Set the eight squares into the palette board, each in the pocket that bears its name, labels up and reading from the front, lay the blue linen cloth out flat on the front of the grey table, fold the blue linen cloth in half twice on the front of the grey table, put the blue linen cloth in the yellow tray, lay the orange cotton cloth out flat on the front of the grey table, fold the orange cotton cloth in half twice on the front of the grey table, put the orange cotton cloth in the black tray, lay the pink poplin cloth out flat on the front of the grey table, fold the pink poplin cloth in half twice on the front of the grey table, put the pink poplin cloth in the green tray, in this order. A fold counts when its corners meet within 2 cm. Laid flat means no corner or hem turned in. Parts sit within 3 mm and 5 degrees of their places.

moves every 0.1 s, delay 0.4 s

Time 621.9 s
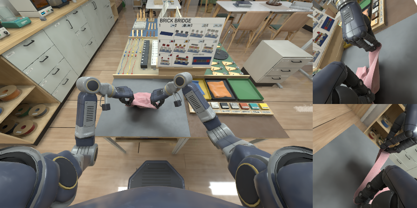C555 R503635339500600509400499500000t512537625i523546624m507551627r490543556l478542551e573619286 L462626338500599511410505456000t517455624i523455624m506452626r490457556l478458551e424627269 E500554

R505475508504503501500 L503480512504503501500
R505474510504504500500 L503480512504503501500
R504475511504504500500 L502481513504503500500
R504477512504503501500e503485512 L502483515504503500500
R503479514504502501500 L503484515504502501500
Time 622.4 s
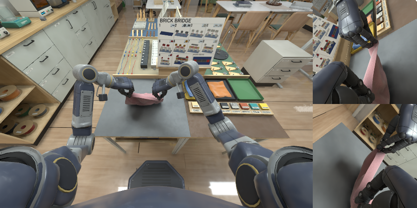C555 R506621344500599515400498507000t512537625i523546624m507551627r490543556l478542551e574614291 L463615344500599517408507461000t517455624i523455624m506452626r490457556l478458551e420621278 E500554

R503480515504501500500 L504484515504502501500
R504481516504501500500 L504483516504503501500
R505481517504502501500 L503482516504503500500
R505482517505502501500 L502482516504502500500
R504483517505501500500 L502483515504502501500e498483512
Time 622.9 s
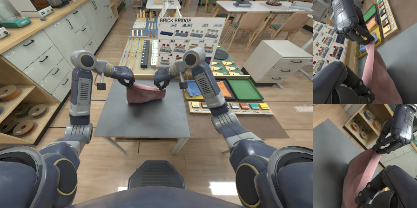C555 R508608351500597522401497513000t512537625i523546624m507551627r490543556l478542551e576607298 L465606353500597524406508467000t517455624i523455624m506452626r490457556l478458551e419613287 E500554

R504484517504501500500 L503485514504502501500
R504485515504501500500 L503487513504502501500
R503488512504501500500 L502490510503502500500
R502491508 L502492507502501500500
R502494503 L501495503
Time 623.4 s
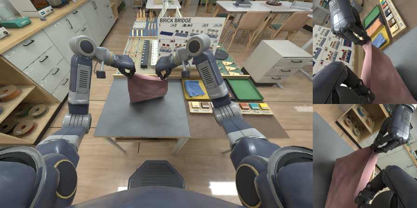C555 R510598361500595530401495515000t512537625i523546624m507551627r490543556l478542551e575599303 L466596362500595530404509472000t517455624i523455624m506452626r490457556l478458551e418604295 E500554

L501498500501500500500
hold
hold
R500500499 L500499499
hold
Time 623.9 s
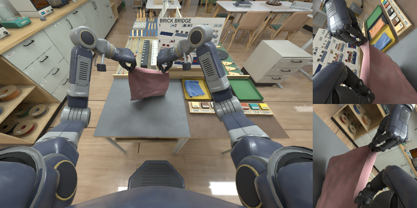C555 R511592368500594534401494516000t512537625i523546624m507551627r490543556l478542551e575595305 L467592368500594534404509475000t517455624i523455624m506452626r490457556l478458551e419600299 E500554

hold
hold
hold
hold
hold
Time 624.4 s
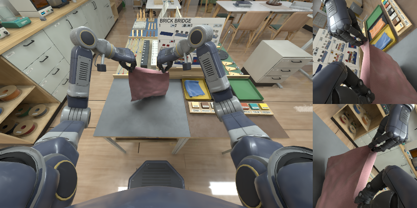C555 R511592368500594534401494516000t512537625i523546624m507551627r490543556l478542551e575595305 L467592368500594535404510475000t517455624i523455624m506452626r490457556l478458551e419600299 E500554

R502497502501500500500 L501498502
R505495505502500500500 L503496506501500500500
R507492509503500500500 L506494511503500500500
R508490512504500500500 L508493514504500500500
R508488514504500500500 L508491517504500500500
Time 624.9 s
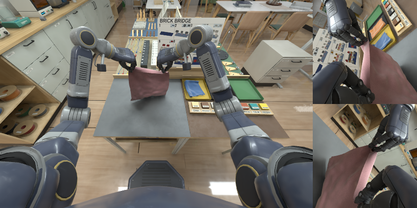C555 R511592368500594534401494516000t512537625i523546624m507551627r490543556l478542551e575595305 L467592368500594535404510475000t517455624i523455624m506452626r490457556l478458551e419600299 E500554

R508489514504500500500 L508491518504500500500
R508495508 L508496515504500500500
R508504500 L508503509
R506511492 L506510499
R503516485498500500500 L504516490499500500500
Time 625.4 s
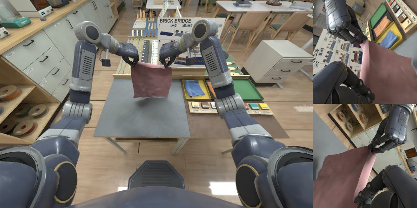C555 R515588375500592540401493515000t512537625i524546624m507551627r490543556l478542551e575592307 L471588376500592539404511475000t517455624i523455624m506452626r490457556l478458551e421596302 E500554

R502517482497501500500 L501518485498500500500
R503515481497501500500 L500517484498500500500
R502514481497500500500 L501517484497500500500
R501515480497499500500e506512491 L501517484497500500500
R500515481496500500500 L501516482497500500500
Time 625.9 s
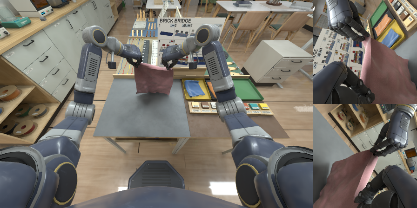C555 R518592372500592539401493516000t512537625i524546624m507551627r490543556l478542551e577595304 L474593377500591540404511476000t517455624i523455624m506452626r490457556l478458551e423598302 E500554

R500514482496500500500 L501515480496499500500
R500513481497500500500 L501514480496499500500
R500513480497500500500 L502514480496500500500e497510488
R500514479496500500500 L502514480497500500500
R500514479496500500500 L500513480497499500500
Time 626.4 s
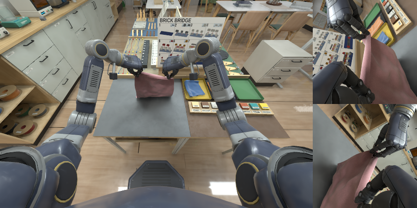C555 R519600362500594534402494516000t512537625i524546624m507551627r490543556l478542551e580602299 L474602368500593536404510475000t517455624i523455624m506452626r490457556l478458551e423606296 E500554

R500515479497500500500 L500513480496499500500
R500515479497500500500 L500513481497500500500
R500514480497500500500 L499514481497500500500
R500514480497500500500 L500514481497500500500
R499515480497500500500 L500513480496499500500
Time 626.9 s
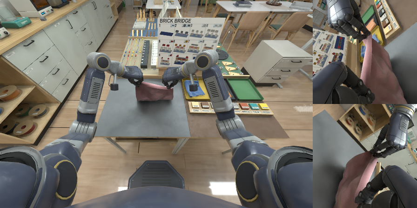C555 R519609351500596528402495517000t512537625i524546624m507551627r490543556l478542551e580610292 L475611358500596529404508473000t517455624i523455624m506452626r490457556l478458551e422613289 E500554

R499515480497500500500 L500513480496499500500
R500514480497499500500 L499514480497500500500
R501514481496499500500 L499515481497500500500
R500515481496500500500 L500515481497499500500
R499515482497500500500 L500516480497499500500
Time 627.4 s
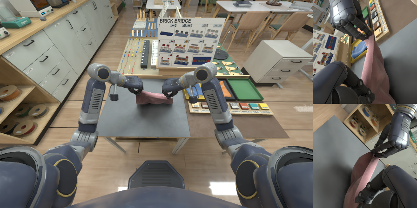C555 R518617341500597523402496517000t512537625i524546624m507551627r490543556l478542551e580618284 L475618347500597523404507472000t517455623i523455624m506452626r490457556l478458551e423620281 E500554

R500515482497500499500 L500515479496499500500
R501514481497500499500 L500514479496500500500
R500514481497500500500 L499513480497500500500
R499515480497500500500 L499512480497499500500
R499516481497500500500 L500513480497499500500
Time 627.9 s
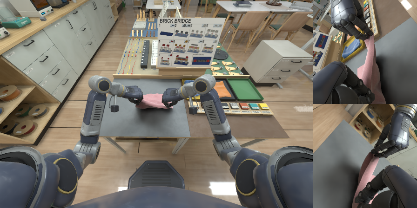C555 R518626331499599517401497517000t512537625i524546624m507551627r490543556l478542551e578625275 L474627336500598518405506470000t517455623i523455624m507452626r490457556l478458551e426627271 E500554

R499517481497500500500 L501514481497500500500
R500516481497500500500 L501513482497499500500
R500515480497500500500 L501512481497499500500
R500514480497500500500 L501513481497499500500
R500514480 L501514481497499501500
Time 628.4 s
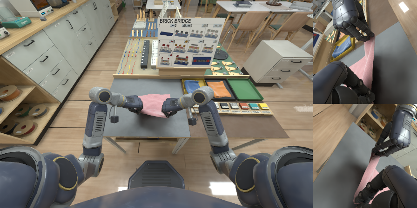C554 R518634320500599511402498517000t512537625i524546624m507551627r490543556l478542551e574631263 L474635326500599512405504469000t517455623i523455624m507452626r490457556l478458551e431633260 E500554

R500515480498500499500 L500514481497499501500
R500515479497500499500 L499514480497499500500
R500515479497500500500 L499514480497498500500
R500516479498500500500 L499513481
R500514481498500500500 L499511482498499500500
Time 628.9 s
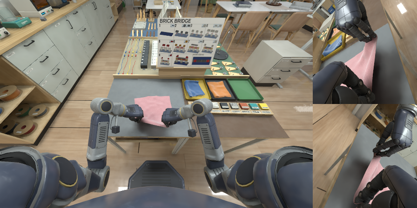C554 R518643310500600507402498517000t512537625i524546624m507551627r490543556l478542551e566636249 L475643316500600506406502467000t517455623i523455624m507452626r490457556l478458551e439636248 E500554

R500511484498500500500 L499509484497499500500
R500508488498499499500 L500507487
R500506491498500499500e486497492 L500505490
R500503495499500500500 L500503494499500500500
hold
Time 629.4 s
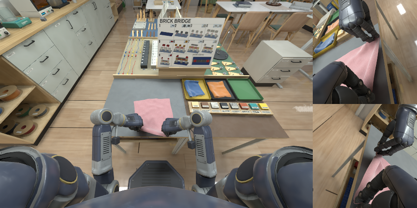C554 R518651299499600502402499518000t512537625i524546624m507551627r490543556l478542551e549636232 L474650306500600502407501464000t517455623i523455624m507452626r490457556l478458551e452637235 E500554

R500500499
hold
hold
hold
hold
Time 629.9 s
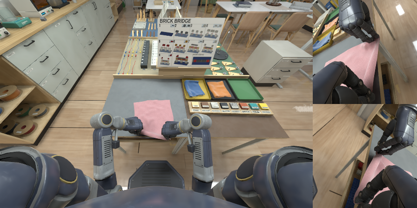C554 R518653297500600500401500517000t512537625i524546624m507551627r490543556l478542551e543635228 L474652302500600500407500464000t517455623i523455624m507452626r490457556l478458551e456636230 E500554

hold
R502499500 L500501499
R503499500t505524490i498494497m498490493r500499502l500500501 L499502499t501484492i498503498m499507494r500500502l500501501
R504500500t504504497i501510501m500506498r500499503l501499503 L497502499t499504499i501490502m500491499r500503503l501503503
R504500500t503488499i500521501m500519500r500498508l501498507 L496502499t499519501i501481502m500481500r500502505l501502507
R504500499t503484500i500519501m501518499r500499505l500498505 L495502499t499524502i501478502m499483500r500501504l500501505
R504499499i499515500 L495502498t500520501i500484500m499485500r500500503l500500503
R505499500i499506499m500504499r500500502l500500502 L495501497t500508500i500491499m500493500r500500502l500500502
R505499500t500498500 L495501497t500501500m500497500r500500502
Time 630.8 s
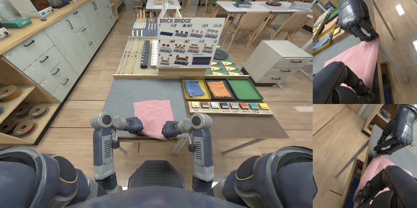C554 R519653297500600500401500517000t512539624i525550625m505553626r490542557l478541552e543635228 L474652302500600500407500464000t516454623i523453624m507450625r490458558l478459552e457636230 E500554

R504499499m500499500r500500502 L495500496r500500502l500500502
R504498498r500500502l500500501 L495500494m500501500r500500502
R503497498i500500501 L495500494r500500502
R502496498t500501500 L496500495
L497500497l501500500
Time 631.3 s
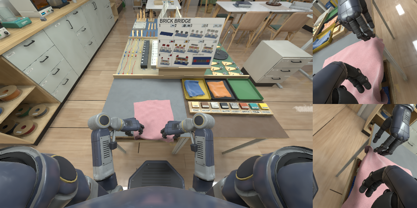C554 R521653297500600500401500517033t515523624i523570625m506571625r490541564l478539558e543635229 L471653302500600500407500464033t515478624i524431625m506429625r490460563l478461558e458636229 E500554

R501499499
hold
hold
hold
hold
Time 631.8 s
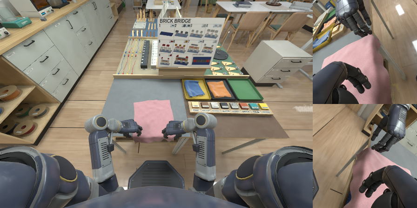C554 R523652297500600500401500517032t515523624i523571626m506570625r490541566l478539559e544635229 L469654300500600500407500464032t515477624i524430625m506430625r490460566l478461560e460635228 E500554

hold
hold
hold
hold
hold
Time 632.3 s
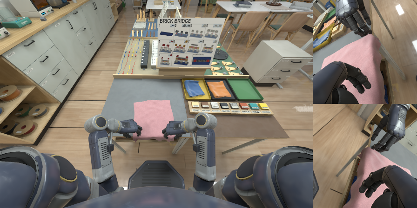C554 R523652297500600500401500517032t515524624i523571626m506570625r490541566l478539559e544635229 L468654300500600500407500464032t515477624i524430625m506430625r490460566l479461560e460635228 E500554

hold
hold
hold
hold
hold
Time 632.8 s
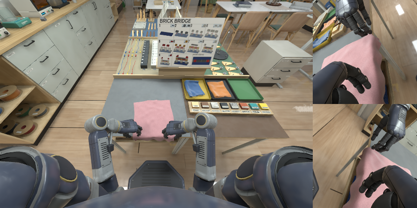C554 R523652297500600500401500517032t515524624i523571626m506570625r490541566l478539559e544635229 L468654300500600500407500464032t515477624i524430625m506430625r490460566l479461560e460635228 E500554

hold
hold
hold
R500498505500503500500t500501500i500499500 L500497503501497500500t500499500i499501500m500501500
R499496511500506500500 L501495509501494500500t500496500i499502500m500502500
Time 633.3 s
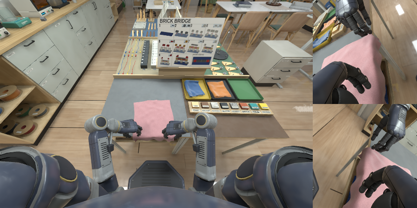C554 R523652297500600500401500517032t515524624i523571626m506570625r490541566l478539559e544635229 L468654300500600500407500464032t515477624i524430625m506430625r490460566l479461560e460635228 E500554

R499495517500509500500 L501493515500491500500t500499500i499500500m501500500
R500494523501512500500 L500492519500488500500i500499500m501500500
R500492526501514501500 L500491524500486500500i501499500m500499500
R500491528500515501500 L499490527501484499500m499500500
R500492532500516500500 L499490531501484499500
